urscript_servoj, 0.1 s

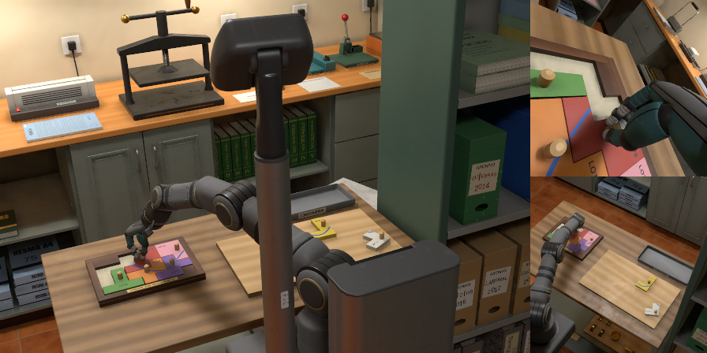R joints -22 65 -8 49 32 34 -37, 655 255 890, 0 1 -100, 80 61 0, 6, tips 12 28 105, 18 46 106, 3 49 105. Torso joints 569. Base. Camera -908 513 1851, 83 -34 -44, -39 -92 -5
servoj([-0.3906, 1.1340, -0.1341, 0.8529, 0.5499, 0.5901, -0.6485])
rq_move(235)
set_thumb([0.012, 0.028, 0.105])
set_index([0.018, 0.046, 0.106])
set_middle([0.003, 0.049, 0.105])
set_torso([0.569])
set_base([0.000, 0.000, 0.0000])

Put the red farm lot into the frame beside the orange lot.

servoj([-0.3898, 1.1353, -0.1345, 0.8526, 0.5497, 0.5923, -0.6480])
rq_move(255)
set_thumb([0.012, 0.031, 0.104])
set_index([0.018, 0.045, 0.105])
set_middle([0.003, 0.046, 0.104])
